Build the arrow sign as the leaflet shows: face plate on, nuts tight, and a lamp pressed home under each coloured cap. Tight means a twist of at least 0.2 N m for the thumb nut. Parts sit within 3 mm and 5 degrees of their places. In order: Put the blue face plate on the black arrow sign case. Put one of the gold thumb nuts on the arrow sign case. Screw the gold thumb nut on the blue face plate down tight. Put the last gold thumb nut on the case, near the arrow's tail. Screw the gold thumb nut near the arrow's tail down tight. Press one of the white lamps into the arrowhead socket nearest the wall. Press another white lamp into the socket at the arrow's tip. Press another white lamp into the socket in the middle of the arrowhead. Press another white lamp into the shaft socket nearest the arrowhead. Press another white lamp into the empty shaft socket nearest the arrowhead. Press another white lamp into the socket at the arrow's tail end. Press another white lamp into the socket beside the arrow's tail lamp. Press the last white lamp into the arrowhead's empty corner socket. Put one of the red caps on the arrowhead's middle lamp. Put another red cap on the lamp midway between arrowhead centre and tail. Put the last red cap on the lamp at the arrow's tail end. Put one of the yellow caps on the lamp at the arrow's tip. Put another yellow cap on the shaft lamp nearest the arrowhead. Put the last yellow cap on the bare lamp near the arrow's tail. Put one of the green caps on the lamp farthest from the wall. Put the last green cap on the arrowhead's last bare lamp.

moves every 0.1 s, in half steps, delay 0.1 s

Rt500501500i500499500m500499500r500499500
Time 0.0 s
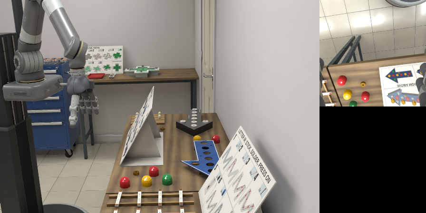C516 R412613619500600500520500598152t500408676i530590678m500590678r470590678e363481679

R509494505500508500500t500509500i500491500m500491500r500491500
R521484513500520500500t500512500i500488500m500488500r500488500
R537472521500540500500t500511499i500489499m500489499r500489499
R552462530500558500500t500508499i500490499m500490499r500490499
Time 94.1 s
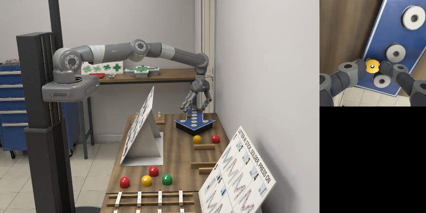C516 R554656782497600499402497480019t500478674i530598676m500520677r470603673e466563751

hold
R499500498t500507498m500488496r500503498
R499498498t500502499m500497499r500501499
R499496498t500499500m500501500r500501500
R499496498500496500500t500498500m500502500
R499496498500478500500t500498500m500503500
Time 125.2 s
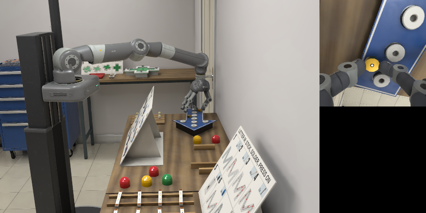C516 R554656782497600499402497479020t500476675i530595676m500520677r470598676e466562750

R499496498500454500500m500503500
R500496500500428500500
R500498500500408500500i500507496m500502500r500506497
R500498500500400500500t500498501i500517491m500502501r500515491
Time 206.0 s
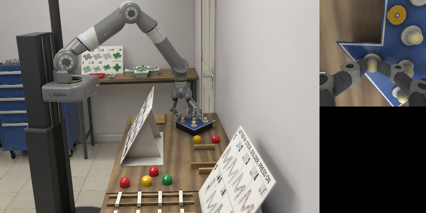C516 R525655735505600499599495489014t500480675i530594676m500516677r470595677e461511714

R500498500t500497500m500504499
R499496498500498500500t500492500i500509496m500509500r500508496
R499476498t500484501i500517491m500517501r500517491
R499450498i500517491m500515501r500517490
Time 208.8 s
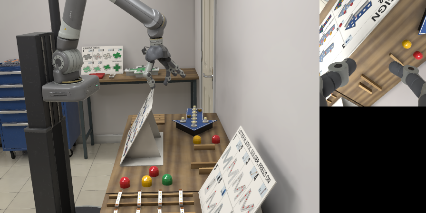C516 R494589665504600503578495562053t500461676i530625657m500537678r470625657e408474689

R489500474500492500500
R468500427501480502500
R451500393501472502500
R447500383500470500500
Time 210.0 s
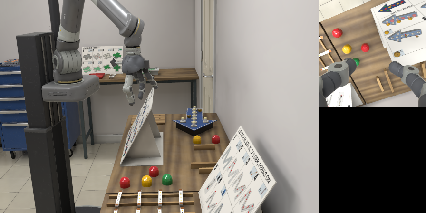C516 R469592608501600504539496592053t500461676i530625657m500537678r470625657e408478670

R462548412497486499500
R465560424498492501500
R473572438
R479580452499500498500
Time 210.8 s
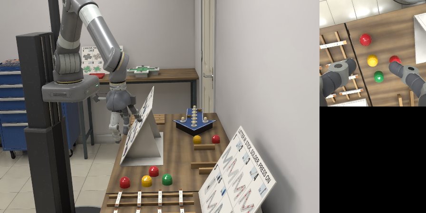C516 R457622580501600504528496596053t500461676i530625657m500537678r470625657e412495644

R501588502
R500588504
R502580504
R501566502
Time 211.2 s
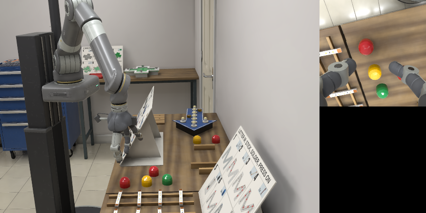C516 R457639580501600504528496596053t500461676i530625657m500537678r470625657e416504636

R501542502
R501518502
hold
R500498500
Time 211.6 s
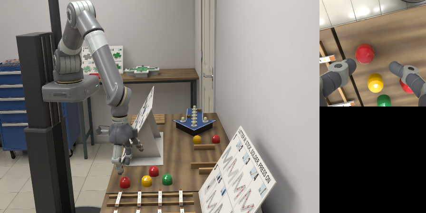C516 R457652580501600504528496596053t500461676i530625657m500537678r470625657e418509632

hold
hold
R501516487
R501532473
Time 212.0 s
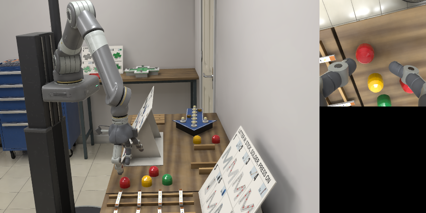C516 R457652580501600503528497596053t500461676i530625657m500537678r470625657e418509632

R501550478
R500556491
R500550500498500501500
R500536500
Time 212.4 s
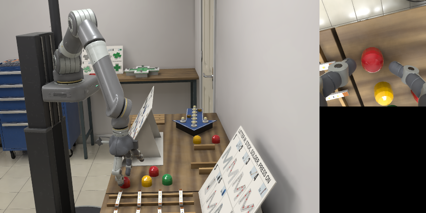C516 R457663576501600504528496596053t500461676i530625657m500537678r470625657e419518627

R501518502
R498504501
hold
hold
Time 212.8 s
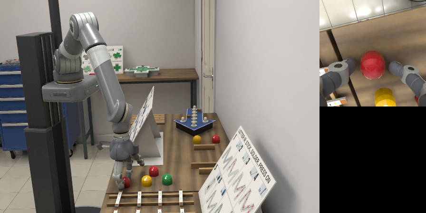C516 R457666576501600503528497596053t500461676i530625657m500537678r470625657e421521626

Rt500504500m500496500
Rt500511500m500489500
Rt500505499i500498501m500493499r500499501
Rt500502500i500500499m500498500r500500499
Rt500502500i500501499m500498500
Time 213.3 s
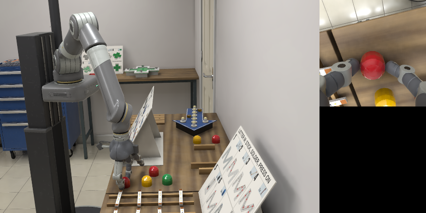C516 R457666576501600503528497596041t500466676i530625657m500531678r470625657e421521626

Rt500509498i500498502m500487497r500498502
Rt500517495i500495504m500476492r500497503
Rt500520493i500493506m500472489r500494505
R500496500t500519494i500492506r500492506
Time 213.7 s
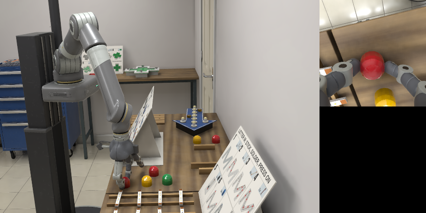C516 R457666576501600503528497596036t500469676i530623658m500528678r470620661e421521626

R500476500t500519494i500492506m500472490r500491506
R500448500i500492506r500494505
R501418502i500492505r500492505
R501396502i500492505r500492505e484436539
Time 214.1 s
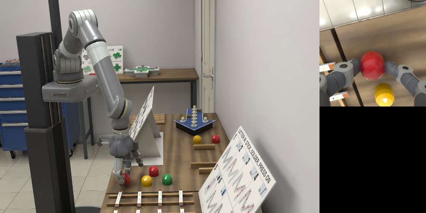C516 R457661576501600503528497596034t500470675i530613666m500527677r470610668e419517628

R500386500i500492505e484434544
R500384500502502499500i500492505r500495503
R500384500503504501500i500492504r500496502
R501384502501504502500i500493504
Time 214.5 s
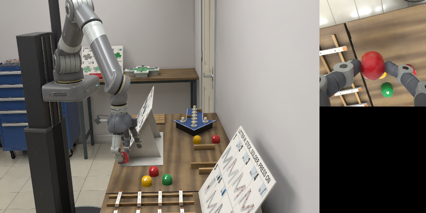C516 R457637576502600502529497596034t500470675i530603672m500528677r470603673e415502637

R507384512501504502500t500518495i500494503m500473490r500498501
R512386523503504501500r500498501
R521392539503506501500
R531402556
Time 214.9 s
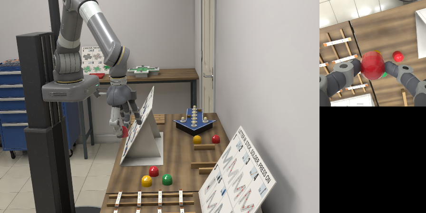C516 R458611578501600502532497595034t500470675i530596676m500528677r470600675e411491648

R542420578501504502500
R549438592501506502500t500517495m500474491r500498500
R554456599501506502500t500516495m500475491
R558472604502506499500r500498501
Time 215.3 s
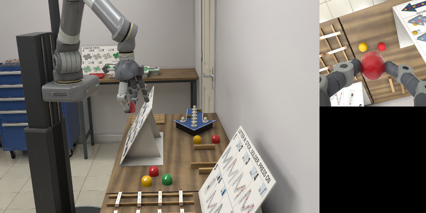C516 R467593594501600502536498593034t500470676i530595676m500528677r470598675e409482662

R560486609502506499500r500498501
R559496612503506501500
R558502610501506502500
R559508607500506500500
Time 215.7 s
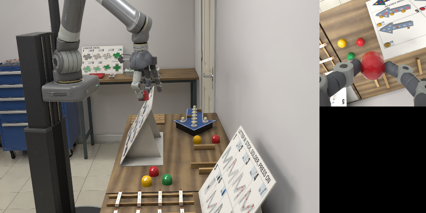C516 R479589618501600502540497592034t500470676i530595676m500528677r470595676e409478673

R560514609502506499500
R558520610502506499500
R557526606502504499500
R557530606502504499500
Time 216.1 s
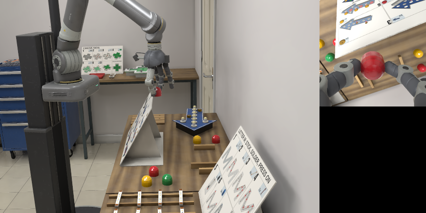C516 R493592642501600502545497589034t500470676i530595676m500528677r470595676e413477679

R557534606500506500500
R556540604500506500500
R558544604501506497500
R554546601501506497500
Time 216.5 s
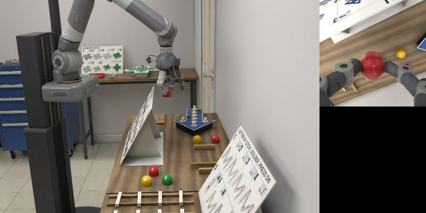C516 R504599663501600502548498588034t500470676i530595676m500528677r470595676e422480683

R554550599502506499500
R553556597502504499500
R552560595499504498500
R552560595499506498500
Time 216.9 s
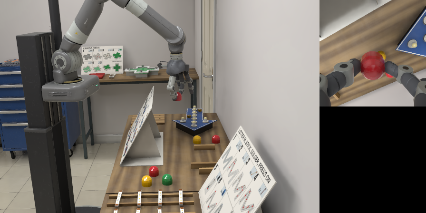C516 R517611688501600503553497585034t500470676i530595676m500528677r470595676e435486687

R550560596501506497500
R552562595501504497500
R552562595501504497500
R551562593501504497500
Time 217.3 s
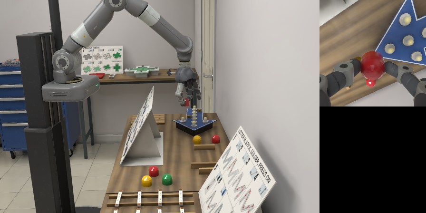C516 R529625709501600502556498583034t500470676i530595676m500528677r470595676e449497695

R548566586501504497500
R542568571
R526562545501502497500
R513550520
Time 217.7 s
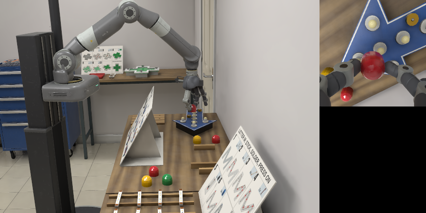C516 R539639728501600502559498581034t500470676i530595676m500528677r470595676e462511705

R503528503
hold
hold
hold
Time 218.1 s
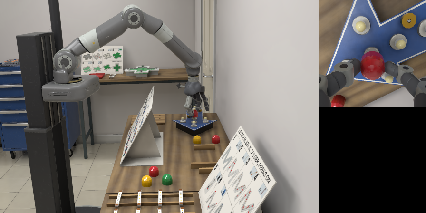C516 R540647731502600503559497581034t500470676i530595676m500528677r470595676e465516707

R502514499
R502528499
R500534500
R500528500
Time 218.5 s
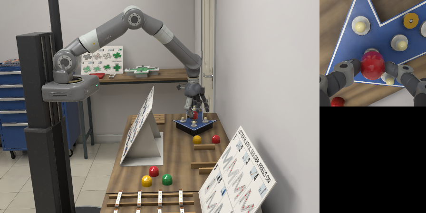C516 R541650731502600503559497581034t500470676i530595676m500528677r470595676e466518707

R498524501
R500520500
R500518500
R500516500
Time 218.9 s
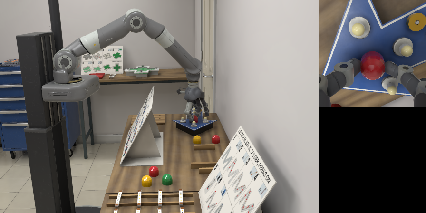C516 R541655731502600503559497581034t500470676i530595676m500528677r470595676e467521708

R500516500
hold
hold
R500502500t500518494m500474491
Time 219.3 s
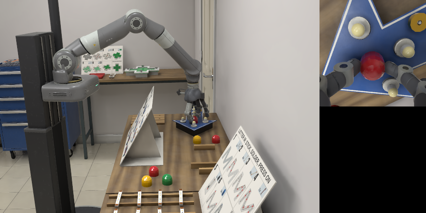C516 R540656731502600503559496581034t500470675i530595676m500527677r470595676e468522708

R500494500
R500494500
hold
hold
Rt500509498m500486496
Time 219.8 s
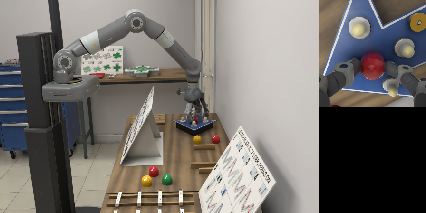C516 R540656731502600503559497581035t500470675i530595676m500528677r470595676e467521708

Rt500501500m500499500
Rt500499500m500501500
Rt500498500m500503500
Rt500497499m500503499
R500496500t500494500i500508496m500507500r500509496
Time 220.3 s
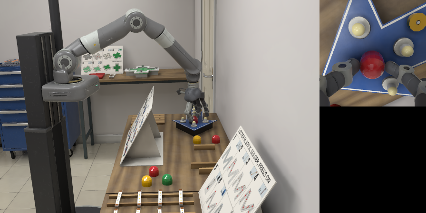C516 R541655731502600503559496581040t500467676i530595676m500530678r470595676e467521708

R500476500t500493500i500517491r500517491
R499452498t500495500i500523486r500520488
R498430494498512501500i500519487r500519487
R496418486499528503500t500499500r500513490
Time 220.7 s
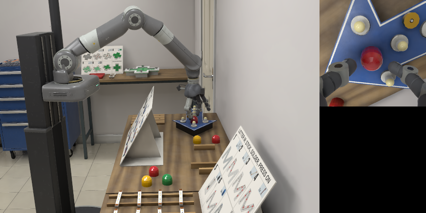C516 R540648731502600503560497580052t500461676i530614666m500536678r470612667e466518707

R497416468500540500500i500507494r500509493
R493424444500550500500i500505496
R488438422501558502500r500503497
R488452407501562502500i500502498
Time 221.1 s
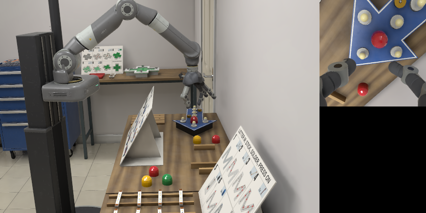C516 R539630722504600502583496556053t500461676i530623658m500536678r470624658e458506706

R488468396501568502500
R486480388501574502500
R484490383498580501500
R483496381498582501500
